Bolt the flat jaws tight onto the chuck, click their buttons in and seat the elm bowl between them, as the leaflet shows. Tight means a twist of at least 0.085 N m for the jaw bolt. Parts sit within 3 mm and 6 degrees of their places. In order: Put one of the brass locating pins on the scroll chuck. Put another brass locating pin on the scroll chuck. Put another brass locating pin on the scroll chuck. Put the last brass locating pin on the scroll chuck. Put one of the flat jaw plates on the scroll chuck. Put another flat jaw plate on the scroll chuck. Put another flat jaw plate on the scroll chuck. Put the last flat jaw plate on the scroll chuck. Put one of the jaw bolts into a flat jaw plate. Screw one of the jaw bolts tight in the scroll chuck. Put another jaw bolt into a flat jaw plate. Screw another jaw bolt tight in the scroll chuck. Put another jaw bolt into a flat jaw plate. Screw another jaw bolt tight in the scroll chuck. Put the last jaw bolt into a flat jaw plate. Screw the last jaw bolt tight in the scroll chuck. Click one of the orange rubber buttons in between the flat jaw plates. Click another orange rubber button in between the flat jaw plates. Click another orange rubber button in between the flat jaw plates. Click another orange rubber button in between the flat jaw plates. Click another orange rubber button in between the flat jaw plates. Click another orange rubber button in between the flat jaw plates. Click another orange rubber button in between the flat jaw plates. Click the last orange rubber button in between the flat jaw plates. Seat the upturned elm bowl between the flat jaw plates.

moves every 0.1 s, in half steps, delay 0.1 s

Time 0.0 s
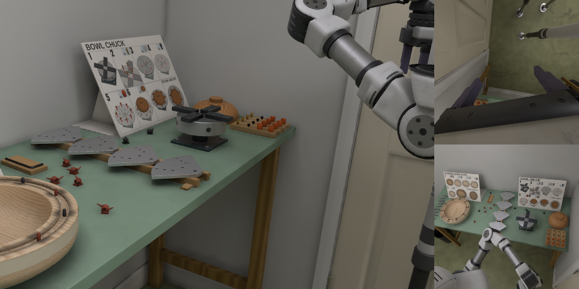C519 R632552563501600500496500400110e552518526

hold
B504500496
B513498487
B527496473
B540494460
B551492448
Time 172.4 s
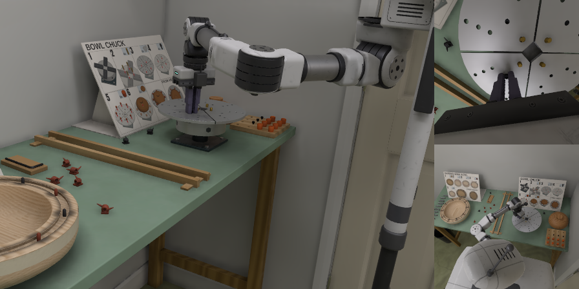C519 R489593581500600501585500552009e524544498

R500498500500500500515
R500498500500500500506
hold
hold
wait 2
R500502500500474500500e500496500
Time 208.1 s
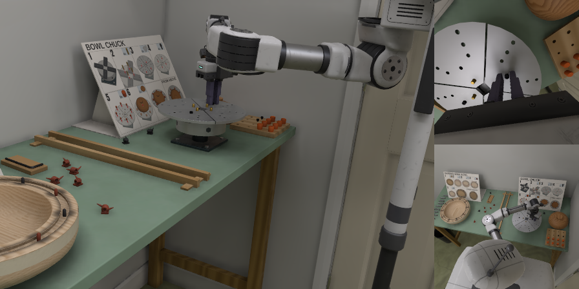C519 R503593610500600497561502580015e514538522

R500500500500374500500
R500500500499372498500e500488504
R502500499499374498500
R500500500498374501500e501488497
R500500500498374501500
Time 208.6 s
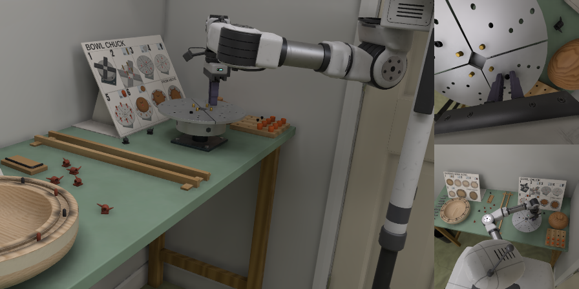C519 R503593610501600497455503589015e514535522

R500500500500372500500e502482499
R500502500500374500500
R500500500500374500500e502486499
R500500500500374500500
R500498500500372500500e502482504
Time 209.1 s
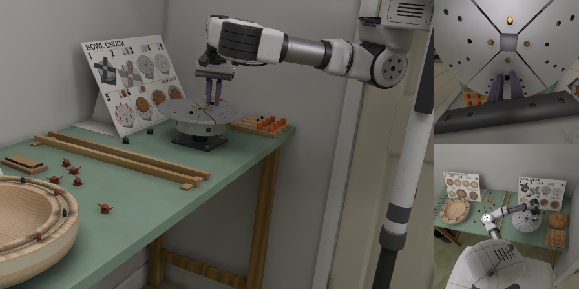C519 R503593610500600498400500499015e514532522

R500500500499374498500
R500500500499374498500e502480504
R500500500500374500500
R500498500498374501500e503480501
R500500500500374500500e504478503
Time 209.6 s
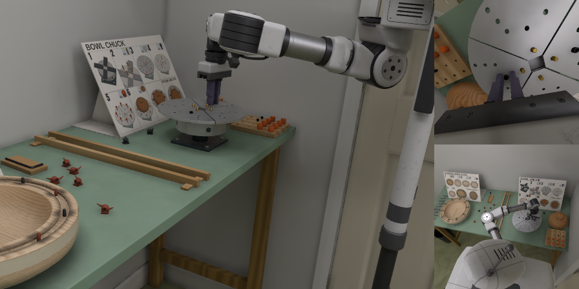C519 R504593610500600497457498410015e515528522

R498500501500372500500
R500500500500372500500e504480503
R501500502500374500500
R501500502500374500500e505474504
R500500500500374500500
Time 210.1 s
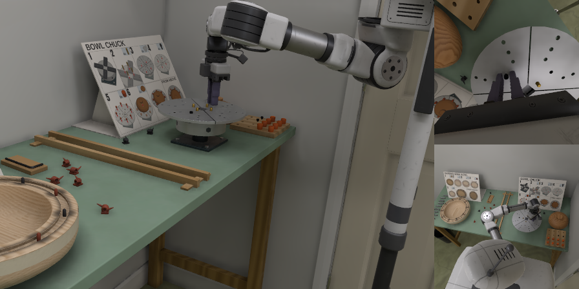C519 R503593610500600497563498422015e516522523

R500500500500374500500e506472503
R500500500500400500500
R500500500500448500500
hold
hold
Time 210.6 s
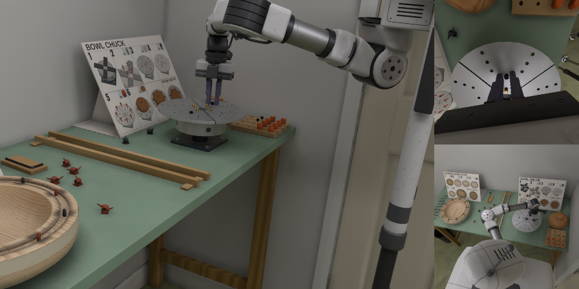C519 R503593610501600497598499479015e517518524

R500500500500500500500
hold
hold
R500500500500500500485
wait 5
R500500500500528500500
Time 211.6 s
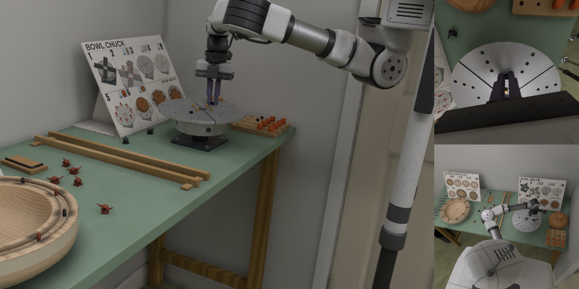C519 R503593610500600497598499479009e516518524

R500500500500574500500e497514495
R502500499500610500500
R502500499500624500500e495522496
R502500499500626500500
R502500499499628498500e495522496
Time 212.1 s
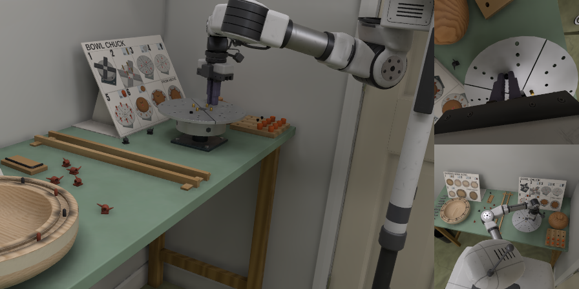C519 R503593610500600497555498417009e515523523

R502500499499628498500
R502500499499626498500e497518495
R501500497500626500500
R501498497500626500500e499514494
R501498497500626500500
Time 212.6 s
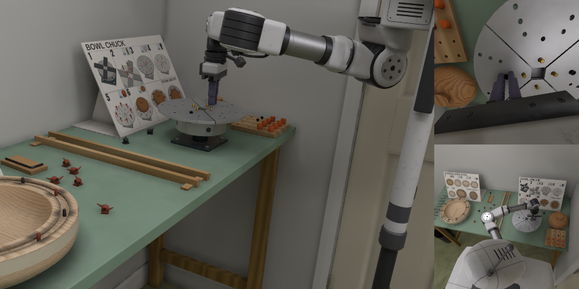C519 R503593611500600498449498414009e515529522

R501498497499626498500e498512501
R501498497500626500500
R501498497500626500500e499512498
R501498497500626500500
R500498496500626500500e499512498
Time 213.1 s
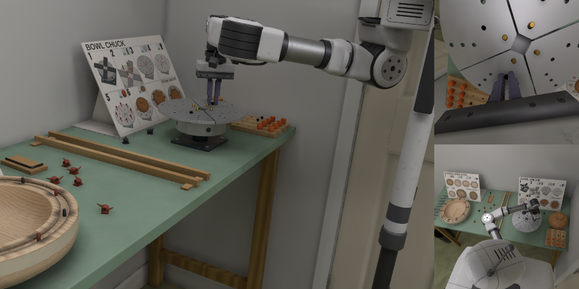C519 R503593611501600498400501508009e514533522

R500498496500626500500
R500498496500626500500e499508503
R500498496498628501500
R500498496501628502500e500504500
R500498496501626502500
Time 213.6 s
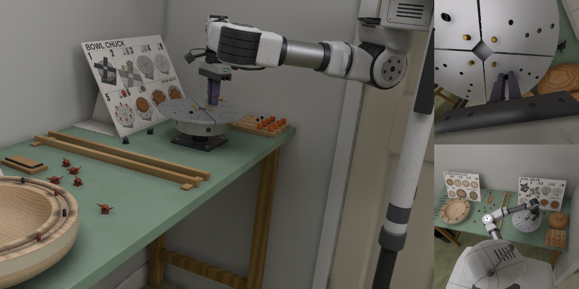C519 R504593611501600497464503593009e514536522

R499498498500626500500e499506503
R499498498500626500500
R499498498500626500500e499506503
R499498498500626500500
R499498498500626500500e499504503
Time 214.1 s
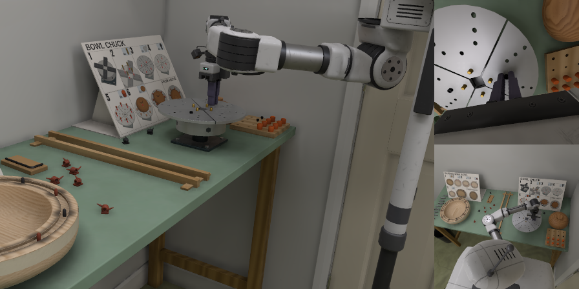C519 R503593610501600497568501573009e514538522

R499498498500600500500
R501498497500552500500
hold
R501498497500502500500
hold
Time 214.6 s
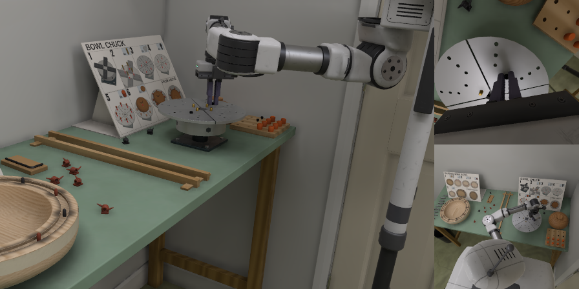C519 R503593610501600497597500526009e514539522

hold
R501498497500498500514
R501498497500498500506
hold
hold
hold
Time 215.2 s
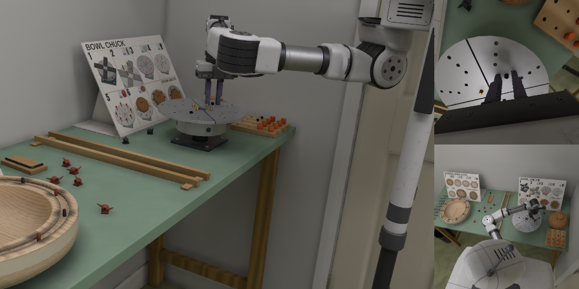C519 R503593610501600498597500526023e514539522

hold
hold
hold
R500500500500474500500
R498500501500426500500e500494500
R500500500500388500500e500488504
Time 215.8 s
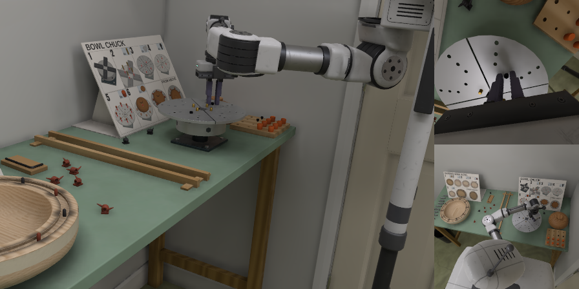C519 R504593610501600498593500537015e514539522

R500500500498376501500
R500500500500374500500e501488502
R498498501500374500500
R500500500500374500500e501488497
R502502499499374498500
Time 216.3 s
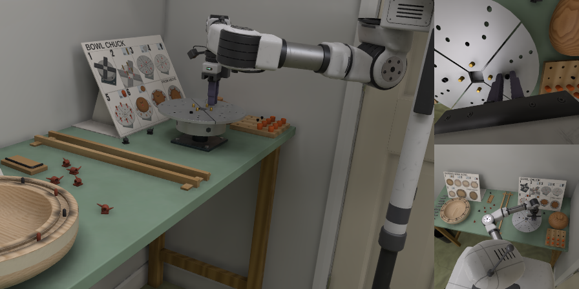C519 R503593610500600497509502600015e514536522

R500500500500372500500e501486502
R500500500500372500500
R500498500498374501500e501484502
R500500500499374498500
R500500500500374500500e502484499
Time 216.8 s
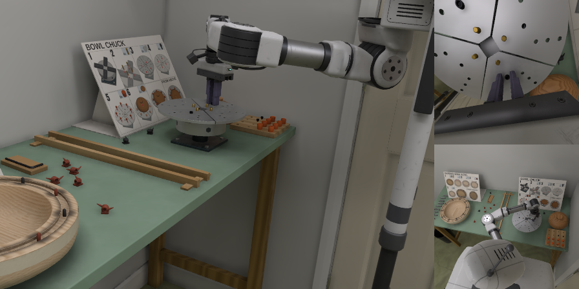C519 R503592610500600497414502552015e514533522

R500502500500374500500
R500500500498374501500e502482499
R501500502499372498500e501482506
R500498500500372500500
R500500500500374500500e503484501
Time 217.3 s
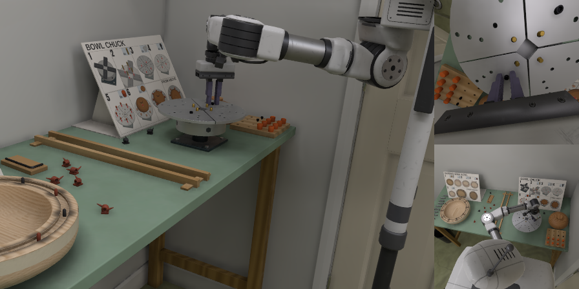C519 R504593610501600497416499445015e514530522

R500500500500374500500
R500500500500374500500e503482501
R500500500500374500500e504476503
R500498500500374500500
R500500500500374500500e504478503
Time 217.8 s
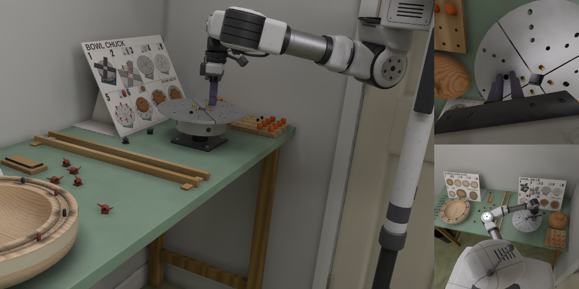C519 R503593610500600497512497401015e515525523

R500500500500374500500
R500500500500374500500e505476504
R500500500500374500500
R501498502500400500500e505478504
R500500500500446500500
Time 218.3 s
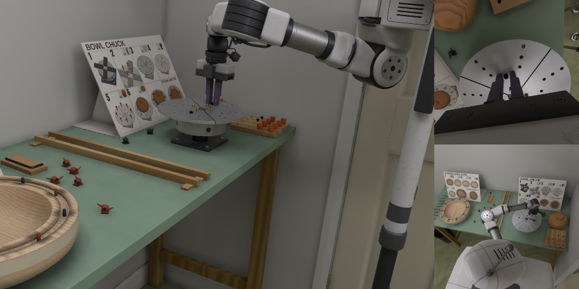C519 R503593610500600497594499466015e516519524

hold
hold
hold
R501500502500502500485
hold
R500500500
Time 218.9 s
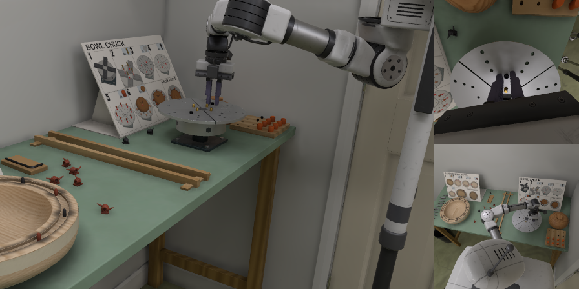C519 R503593610500600497598499479015e516519524

hold
hold
hold
R500500500500526500500
R500500500500574500500e497514495
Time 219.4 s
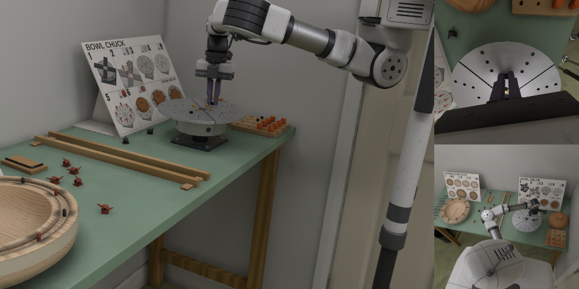C519 R503593610500600497597499478009e516519524

R500500500500610500500
R502500499500624500500e495524496
R502500499499626498500e496520497
R502500499499626498500
R502500499499626498500e496522497
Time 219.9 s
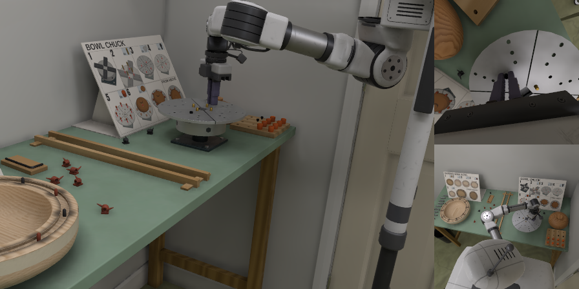C519 R503593610500600497535497407009e515525523

R502500499500626500500
R501500497500628500500e498516496
R501500497500628500500
R503500496499626498500e498514496
R503500496499626498500
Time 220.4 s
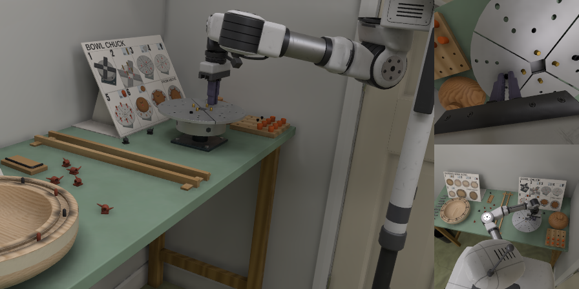C519 R503593611500600498431498428009e514530522

R503500496500626500500e499512498
R501500497500626500500
R500500496500626500500e499512498
R500500496498626501500
R500500496498626501500e499510498
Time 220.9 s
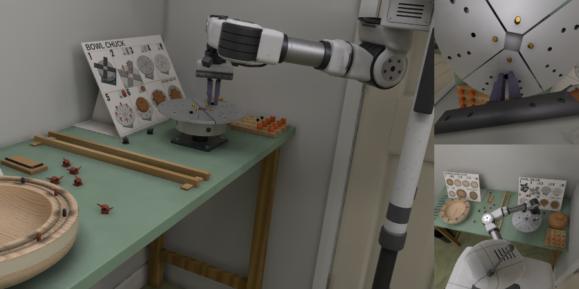C519 R503593611501600498405501530009e514534522

R500500496498626501500
R500500496500626500500e499508503
R500500496500626500500
R500500496500626500500e500504500
R498498496500626500500
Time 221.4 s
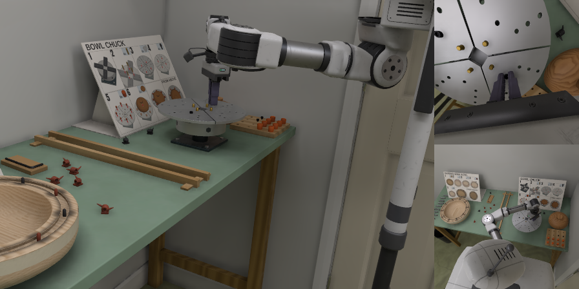C519 R504593611501600498485502599009e514537522

R498498496500628500500e499506503
R499498498500628500500
R499498498501626502500e500504500
R499498498501626502500
R499498498500600500500
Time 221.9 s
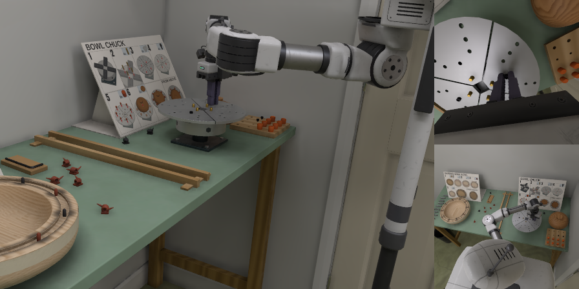C519 R503593610501600498582501557009e514539522

R499498498500552500500
hold
hold
R499498498500500500515
R499498498500500500506
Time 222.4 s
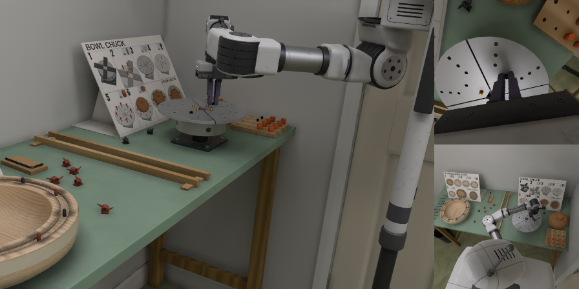C519 R503593610501600498597500525009e514540522

hold
hold
R502500499500490500500e500490504
R500502500498450501500e500490500
R500500500498404501500e500490500
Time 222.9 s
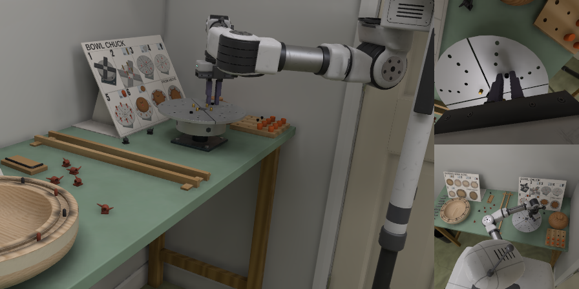C519 R503593610500600497593501538015e514539522

R500500500500380500500
R503502501500374500500e501492497
R500500500500374500500
R500498500500374500500e501484502
R500500500500372500500
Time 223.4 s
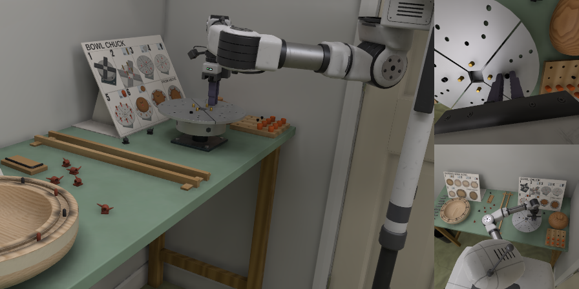C519 R504593610500600497509502600015e514537522

R500500500500372500500e501486502
R500500500499374498500
R500500500500374500500e501486502
R500500500500374500500
R500500500500374500500e501486502
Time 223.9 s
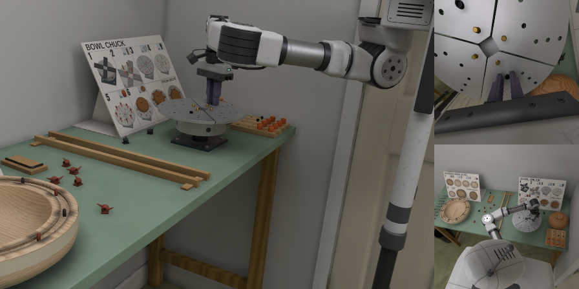C519 R503593610500600498414502552015e514534522

R500500500499374498500
R500500500500374500500e502484499
R500500500500372500500
R500498500500372500500e503480501
R500500500499374498500
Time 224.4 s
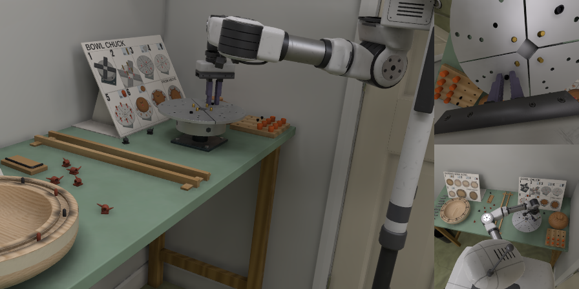C519 R503593610500600498416499445015e514530522

R500500500499374498500e503480501
R500500500500374500500
R500498500498374501500e503476505
R500500500500374500500
R498500501500374500500e504478503
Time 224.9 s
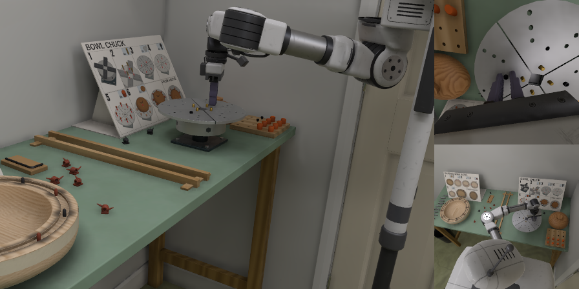C519 R503593610500600497512497401015e515526523

R500500500500374500500
R501498502500372500500e505474504
R501500502500372500500
R500500500500382500500e505476504
R500500500500424500500
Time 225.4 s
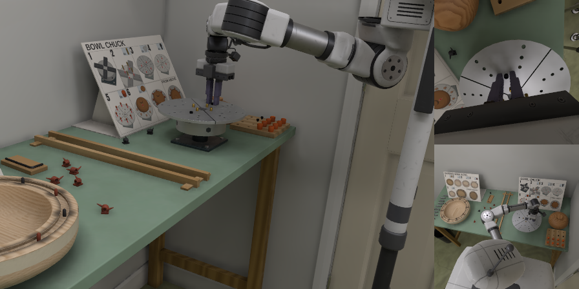C519 R503593610500600497594499466015e516520524

R500500500500470500500
hold
R500500500
R500500500500500500485
hold
hold
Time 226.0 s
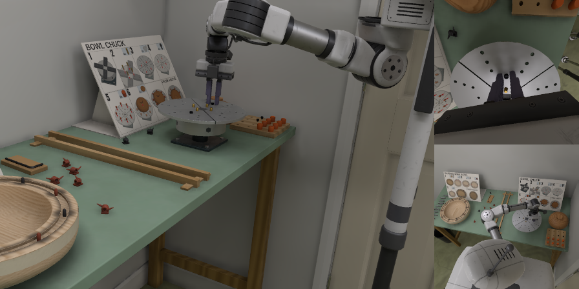C519 R503593610500600497598499479011e516519524

hold
R500500500500508500500
R500500500500550500500
R502500499500596500500e497516495
R502500499502620499500
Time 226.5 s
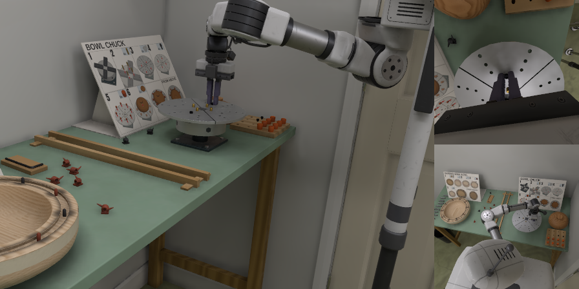C519 R503593610500600497586498448009e516521524

R502500499502626499500e497520495
R502500499500626500500
R501500497500626500500e496522497
R501500497499626498500
R501500497499626498500e497518499
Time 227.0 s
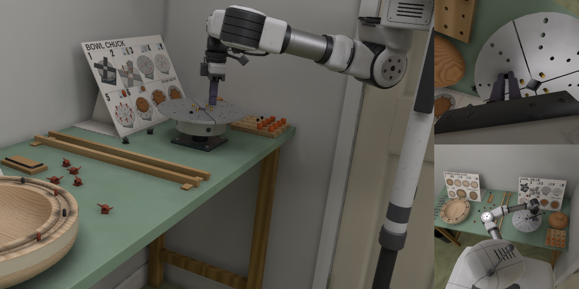C519 R503593610501600498491498400009e515527522

R501500497500626500500
R501500497500626500500e498512501
R501500497500626500500
R501500497500628500500e498510501
R501500497500628500500
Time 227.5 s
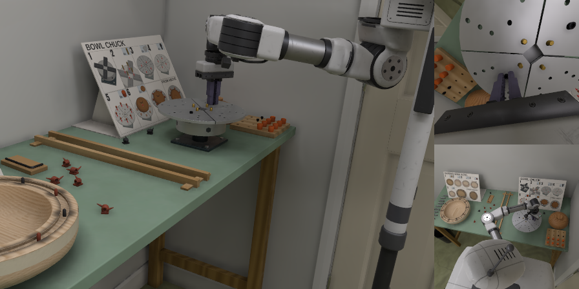C519 R503593611501600498407500464009e514531522

R501500497500626500500
R501500497500626500500e499512498
R501500497500626500500
R500500496501626502500e500506500
R500500496501626502500
